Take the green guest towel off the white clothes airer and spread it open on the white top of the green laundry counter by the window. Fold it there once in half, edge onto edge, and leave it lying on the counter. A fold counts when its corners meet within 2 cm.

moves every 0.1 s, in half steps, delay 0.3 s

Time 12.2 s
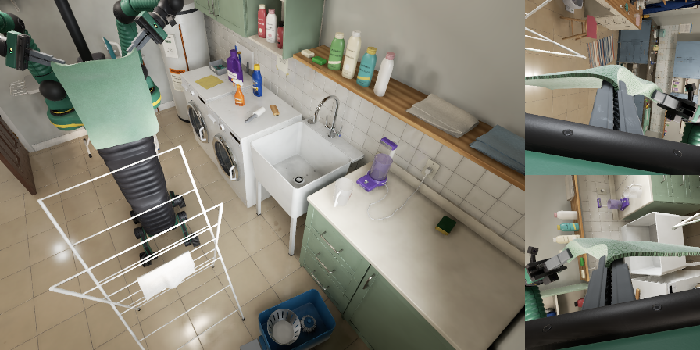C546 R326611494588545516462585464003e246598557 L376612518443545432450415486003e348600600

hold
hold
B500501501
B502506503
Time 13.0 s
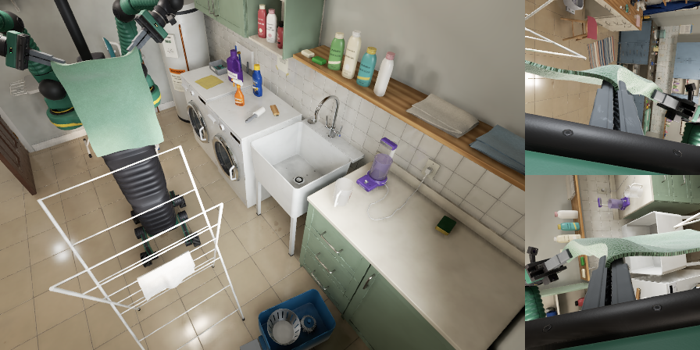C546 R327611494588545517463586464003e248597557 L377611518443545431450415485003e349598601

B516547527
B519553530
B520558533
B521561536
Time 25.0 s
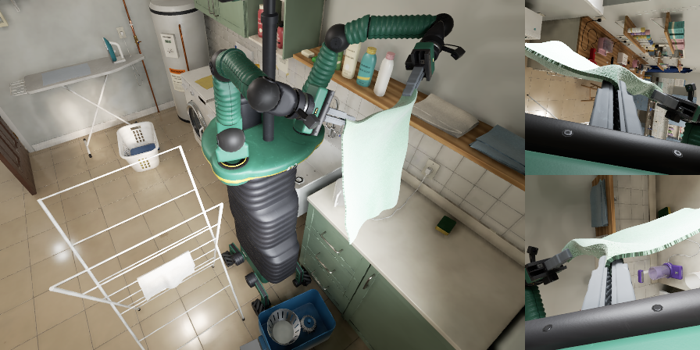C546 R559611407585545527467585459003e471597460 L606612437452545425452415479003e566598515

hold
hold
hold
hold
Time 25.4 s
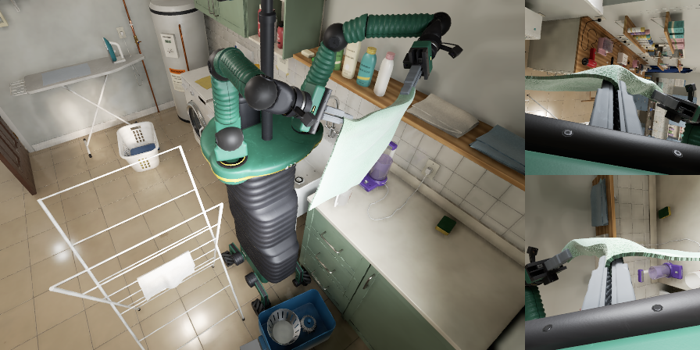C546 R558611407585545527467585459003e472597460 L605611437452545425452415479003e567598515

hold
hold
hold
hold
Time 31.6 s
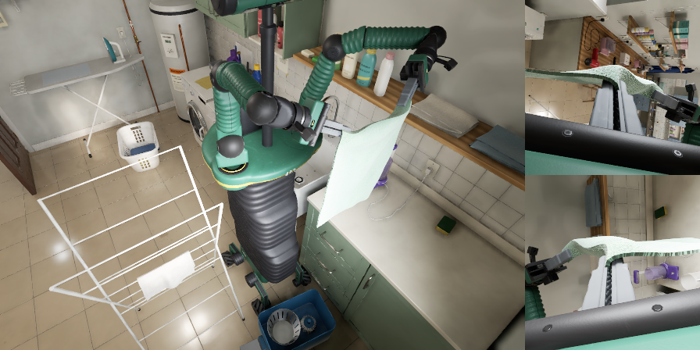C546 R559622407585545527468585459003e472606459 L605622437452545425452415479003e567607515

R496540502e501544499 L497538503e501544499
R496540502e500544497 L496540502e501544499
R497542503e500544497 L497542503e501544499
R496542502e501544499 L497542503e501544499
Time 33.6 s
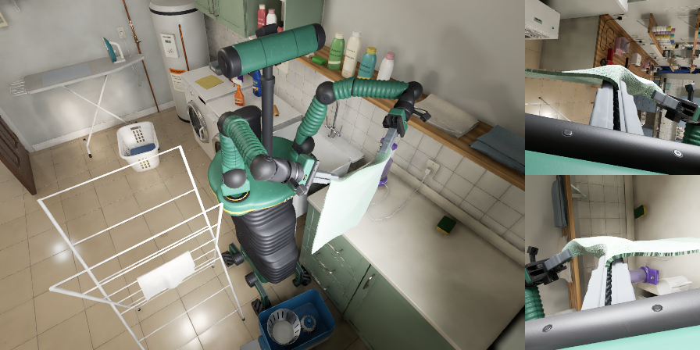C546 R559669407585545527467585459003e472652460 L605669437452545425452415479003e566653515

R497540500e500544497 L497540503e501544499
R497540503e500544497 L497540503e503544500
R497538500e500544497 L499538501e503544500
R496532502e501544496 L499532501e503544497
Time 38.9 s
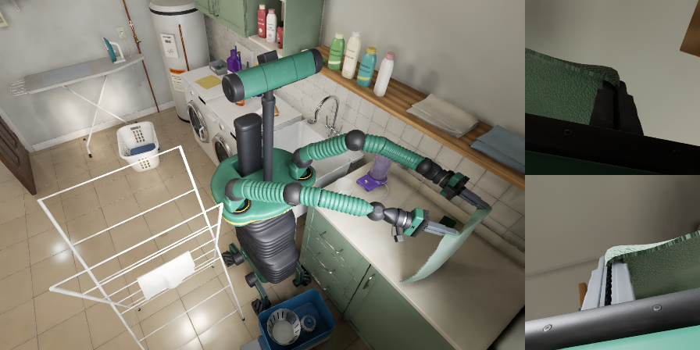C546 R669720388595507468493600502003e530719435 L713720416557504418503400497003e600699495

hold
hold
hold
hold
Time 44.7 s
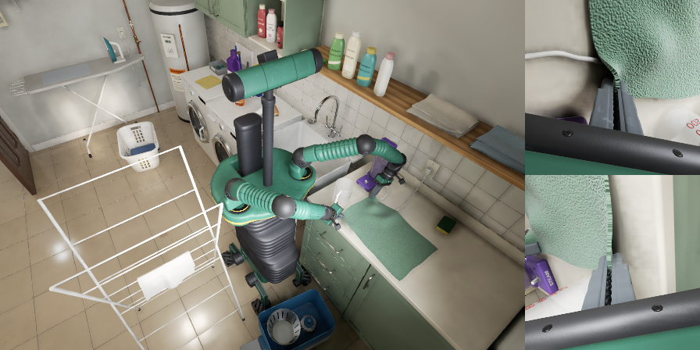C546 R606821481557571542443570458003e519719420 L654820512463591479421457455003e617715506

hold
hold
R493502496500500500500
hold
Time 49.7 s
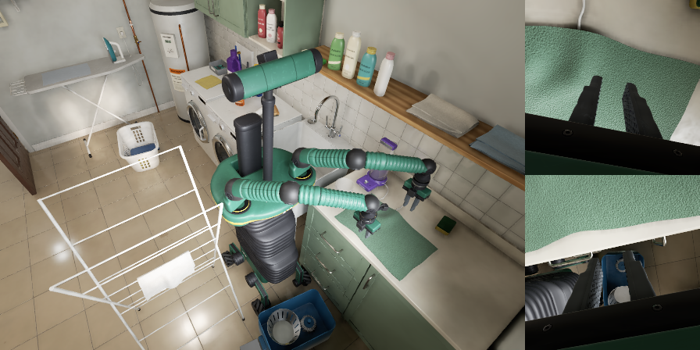C546 R617788432519597513556500417028e527715433 L682788470504600495555493417028e601712479

R496498502500500500540 L496496502500500500539
R509518508501500499540e510528493 L499518504
R527548518503500494540 L502548510501500501500
R537568524505502491531 L503568514503500503500
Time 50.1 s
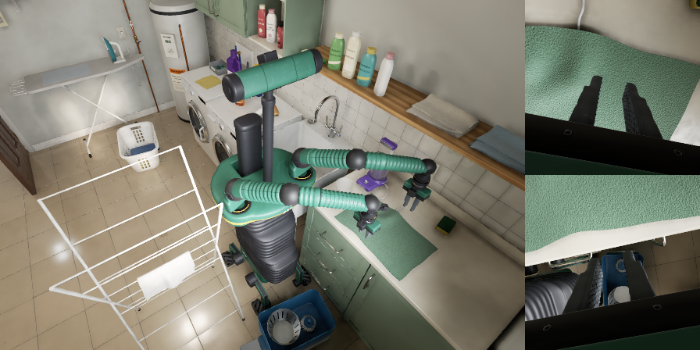C546 R618788432519597513556500417028e526716432 L682788470504600495555493417028e601712479

R542572526507502490500 L505572513503502503500e520544491
R542572529507500490500 L502572513504502501500
R540572527505500489500 L500570514504500501500
R539570526504500490500 L499568513504500501500
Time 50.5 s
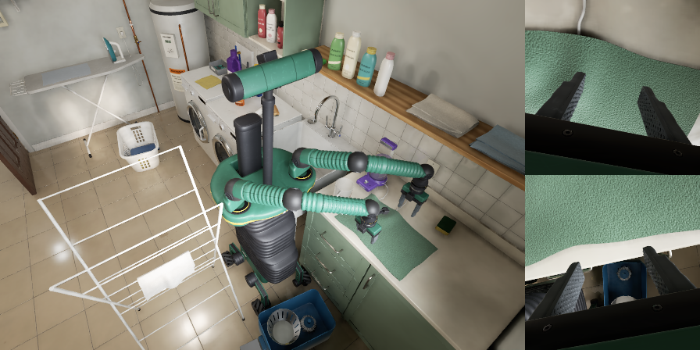C546 R624799436522596515555501417077e530723432 L683799472502600496555496417067e603716478

R537566524504502490500 L502566513504500501500
R527554520504502493500 L500554508
R514536511503500494500 L499536507
R504524504 L497522503500500500500
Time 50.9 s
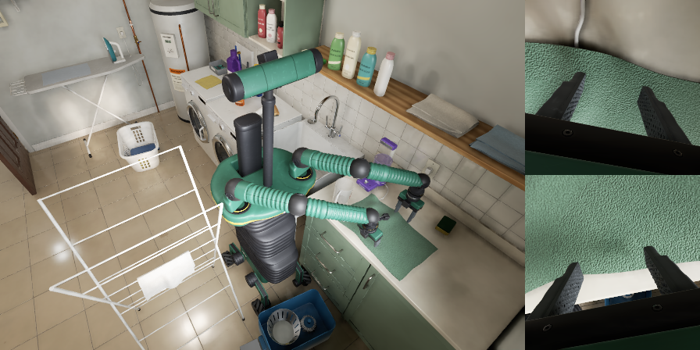C546 R633814441528594519555501417077e535734434 L684814474501600499555499416067e607725477

R499520501 L494520500
R496516502 L496516499
hold
hold
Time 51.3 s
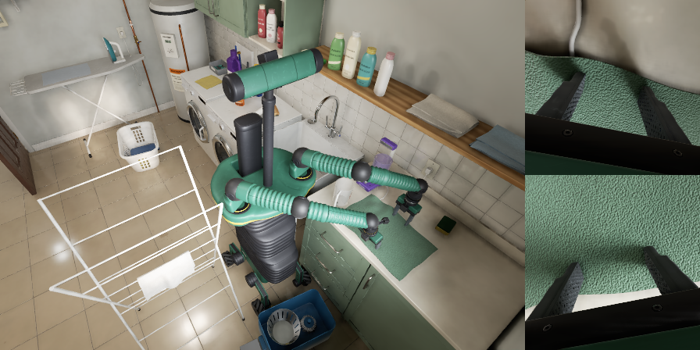C546 R636822443531593521555500417077e538743437 L684822476500600500555500416067e609730477

R497516503500500503490 L496516499497500500490
R497516503500500503490 L496514499497500500490
R497514503499500501490 L499514499497498500490
R497514500499500501490 L501512496497498500490
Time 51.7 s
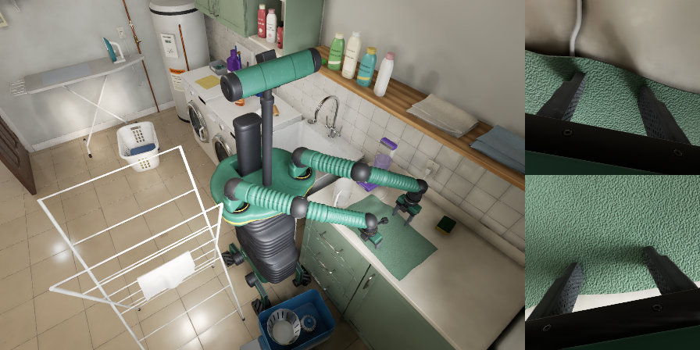C546 R636822443532592521555500416077e538743437 L684822476500600501555501416067e610731477

R499514499501500501490 L500512494497500500490
R499514499501500501490 L501510496497500497490
R497514500499500501490 L500510497499500499490
R499514501499500501490 L500510497499500499490
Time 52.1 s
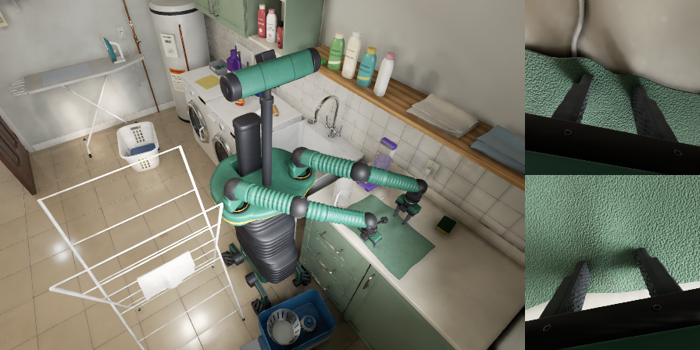C546 R636822443532593520555499416057e538743437 L684822476499600501555501416049e610732478

R499514501500500503490 L499510499499500501490
R497514500500500503490 L500510497499500501490
R496514502500498503490 L500510497500500500490
R497514500499498501490 L499510499500500500490
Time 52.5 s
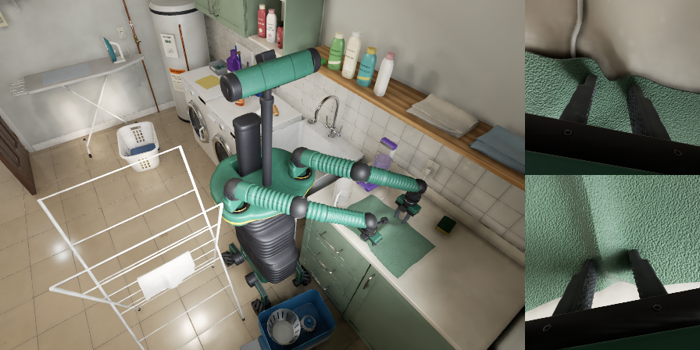C546 R636822443532592520554499416040e538743437 L684823476501600500555500416033e609731477

R497514500499500501490 L499510499500500500490
R497514500500500503490 L499510499499500501490
R497514500501500501490 L499510499499500501492
R499514501501500501492 L499510499500500500493
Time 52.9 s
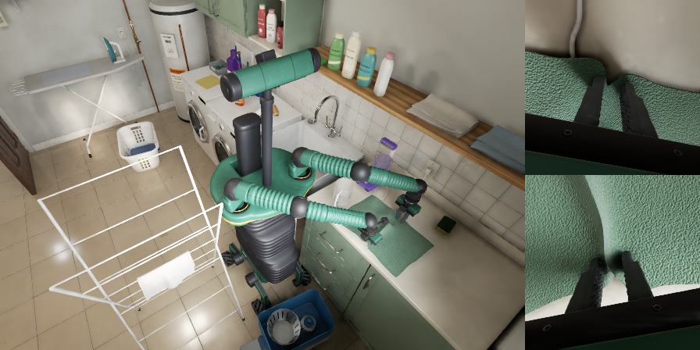C546 R636822443532592520555499416023e538744437 L684823476500600500555500416017e610731477

R497514500499500501492
R497514503499500501495
hold
hold
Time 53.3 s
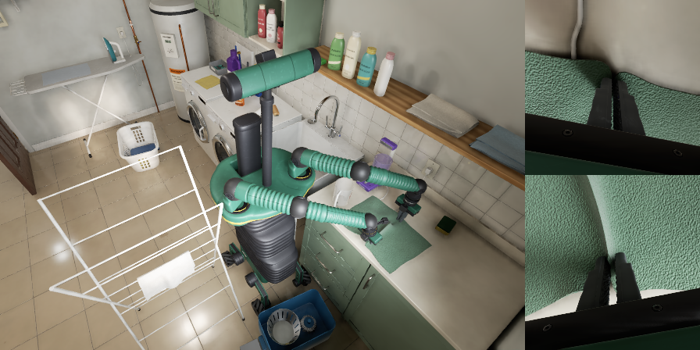C546 R636822443532592521555500416008e538744437 L684823476501600500555500416006e610731477

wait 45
R497510500 L499504499
R497502500e501510499 L499496499
R497498500 L499494499
L499494499500500500495
hold
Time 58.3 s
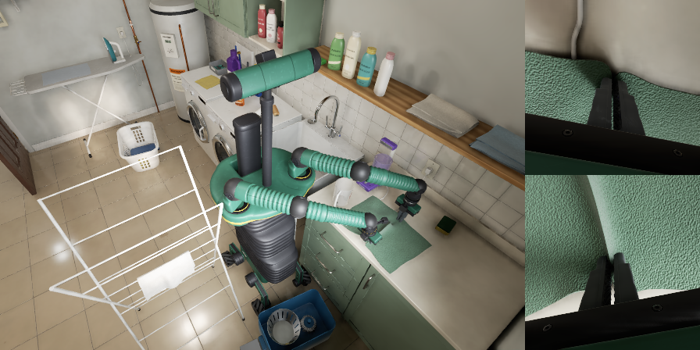C546 R636822443532592520555499416007e538743437 L684822476501600500555500416005e609730477

R496500502
hold
hold
hold
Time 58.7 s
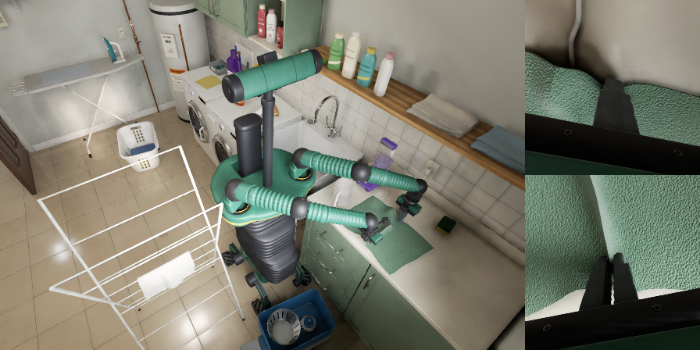C546 R636821443531593520555500416006e538743436 L684822475500600500555500416000e609730477

hold
hold
R496496502
hold
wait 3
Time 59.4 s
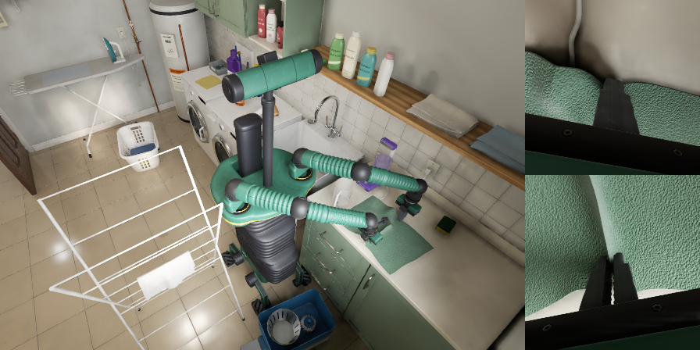C546 R636821443532593520555500416006e538743436 L684822475500600500555500416000e609730477

R497498500500500500522 L504466490501514496540
L511440477504528493540
L505442463504534490540
R493494499 L494462453504536487540
R484472493 L487482444503536489540
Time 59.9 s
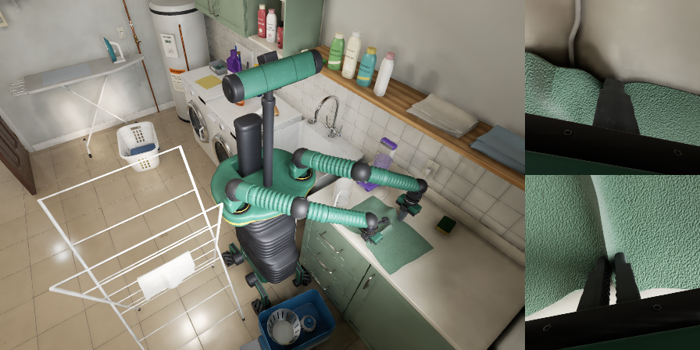C546 R636821443531593520555500416016e538743436 L685820475501600500552500415005e608729477

R477448486 L481496438503534489540
R475436479 L477502434501534487540
R474436475 L474504434501534487533
R472438471500498500500 L476504436501534487500
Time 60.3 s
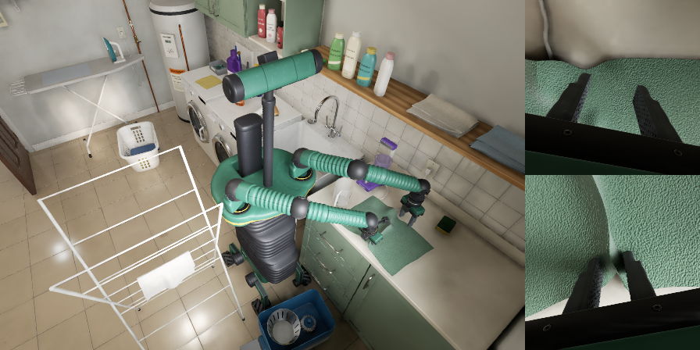C546 R636819442531593520555500416028e537741435 L685812465509600502529499404062e603724473

R474444470 L477504434501534487500e467500474
R484464479 L477504434501534487500e467504474
L476506436501534487500
L479510444501528490500
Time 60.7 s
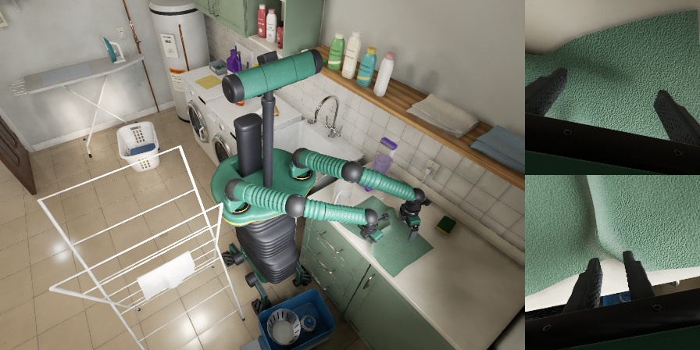C546 R631807437532593520555499416028e532731430 L680813452518598499504498400110e595721468

L483514457501522493500
L488520472498514496500
L490524485499508499500
L493526493499506499500
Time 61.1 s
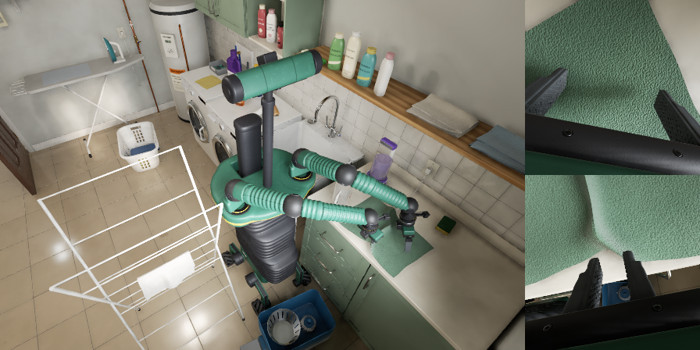C546 R629803434531593520555500417028e530729429 L676815438525597495481500402110e588721463

L494524492
L496512496500502500500
hold
L496506499
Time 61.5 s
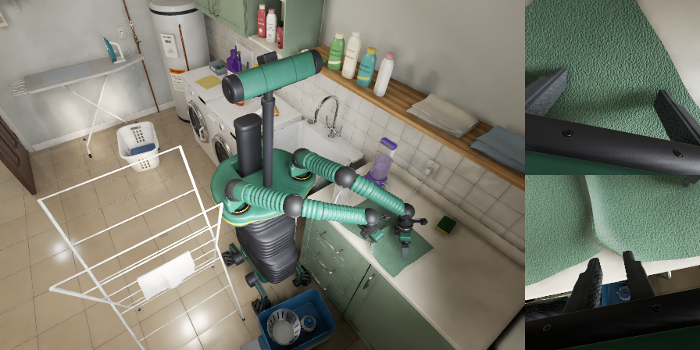C546 R629803435531593520555500417028e530729429 L674821434526596493473500404110e588723462

hold
hold
L503506491
L509506484500498500500
L514506480
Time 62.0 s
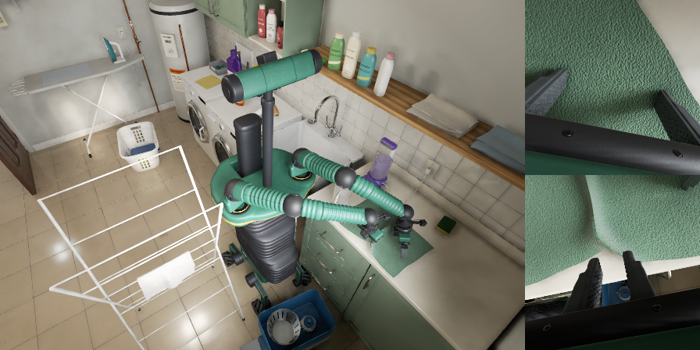C546 R629803435531593520555500417028e530729429 L674822434527596492472500404110e588724462

R499498499 L516506480500498500500
L518506481500498500500
L518506481
L518506481500498500500
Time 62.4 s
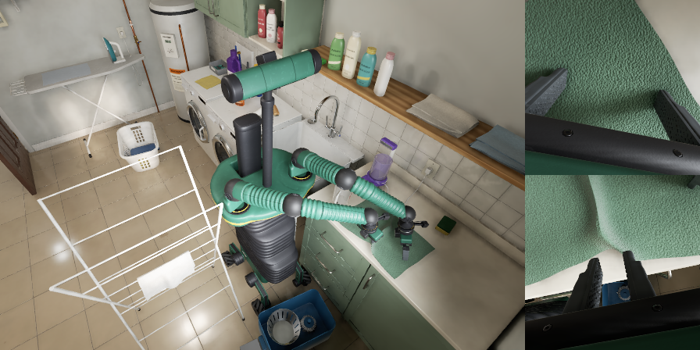C546 R629803435531593520555500417028e530729429 L676822431527596492473500404110e590726462

L518508481500496500500
L516506480
L515508481
hold
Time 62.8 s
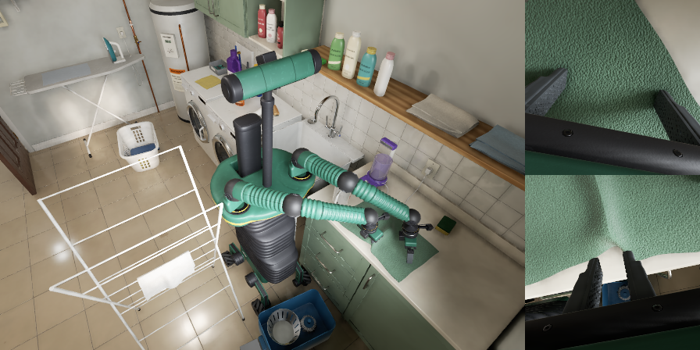C546 R629802435531593520555500417028e530729429 L679822427526596493474500404110e593732462

hold
hold
hold
hold
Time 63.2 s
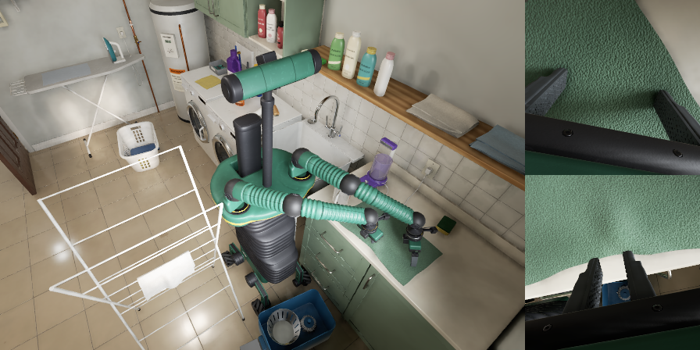C546 R629802435531593520555500417028e530729429 L682822424526596493475500403110e597737463

L500508494500498500500
L501508490500496500500
L501508487500496500500
L500508486500496500500
L500508486500496500500
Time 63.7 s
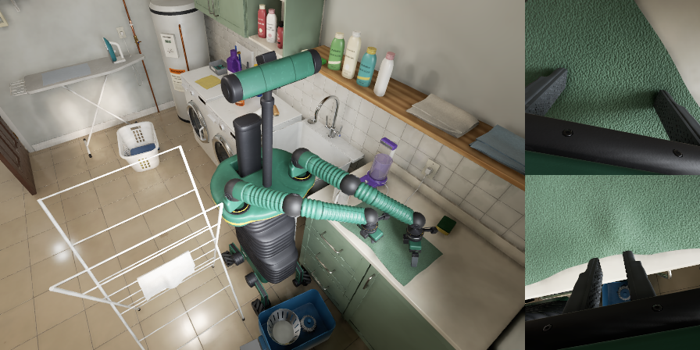C546 R629802435531593520555500417028e530729429 L682822423527596493475500403110e597737463

L498504487500496500500
L498490493
L499474501500496500500
L501460520500490503500
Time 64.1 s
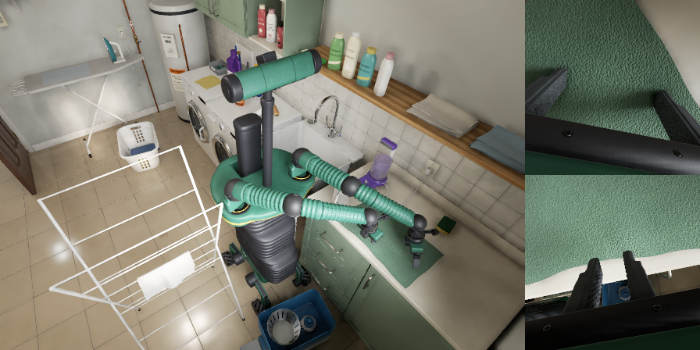C546 R629802435531593520555500417028e530729429 L683822421527596494478500402110e598740464

L501456540500484506500
L504460559499476507500
L505470571499470510500
L506474578500466511500
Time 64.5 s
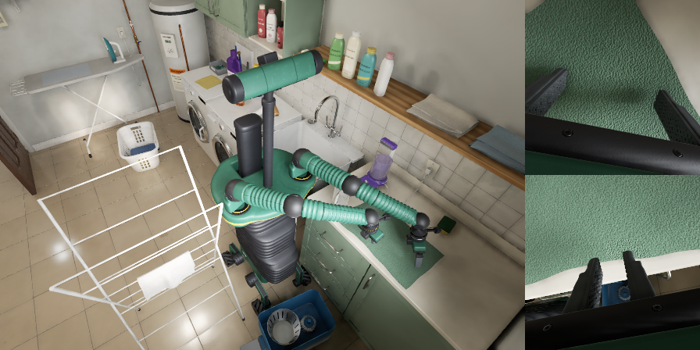C546 R629803434531593521555500417028e530729429 L684817422526597495483500401110e598738464

L506476578500466511500
L506476578500466511500
L504476575499466513500
L502480574499466513500e528506526
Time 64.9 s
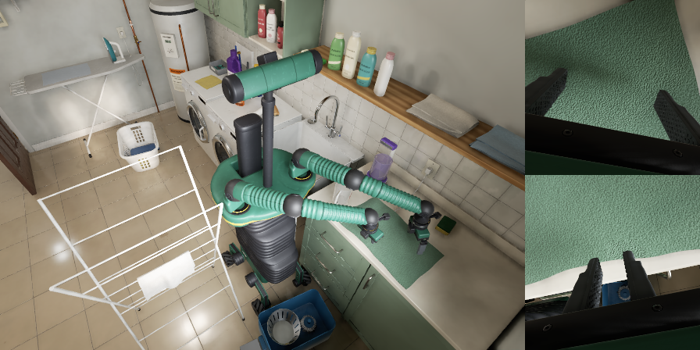C546 R629803434531593520555500417028e530729429 L686811437519598500505499400110e600732467

L501484569497468511500
L495490564497468511500
L492494561496468510500
L490496560496466510500
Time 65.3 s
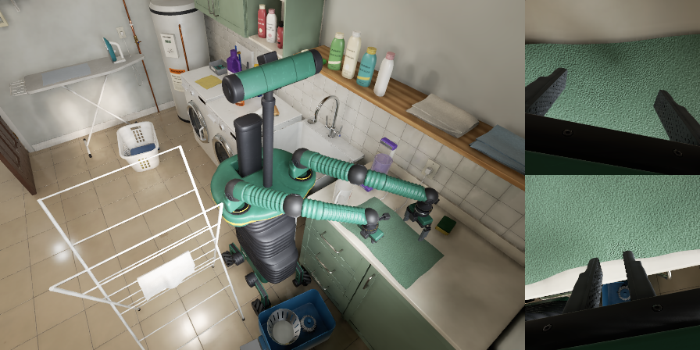C546 R629803435531593520555500417028e530729429 L687808452510599502529499404110e605730473

L490496557496468510500
L493496537497480509500
hold
L496498502500500500500
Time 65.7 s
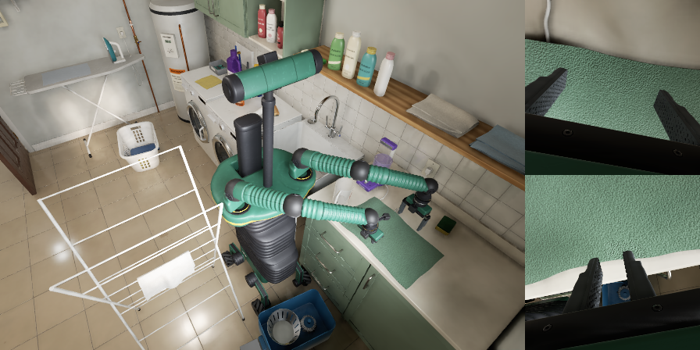C546 R629803435531593520555500417028e530729429 L687807464502600501551499414110e608728477

hold
hold
hold
L496496502
